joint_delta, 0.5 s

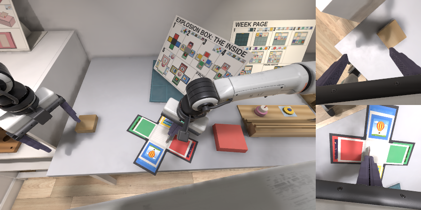R joints 78 43 -99 126 -114 72 -55, 359 -105 72, 12 15 -98, 61 77 20, 0. L joints 103 60 -116 116 -91 74 -74, 401 281 118, 0 0 -100, 79 -62 0, 114. Torso joints 405. Base. Head -10 54. Camera 142 -12 565, 58 -10 -81, -17 -98 0

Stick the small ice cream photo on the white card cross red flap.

R490496497496486491504499 L500501500500500500499500 B500500500 E500500
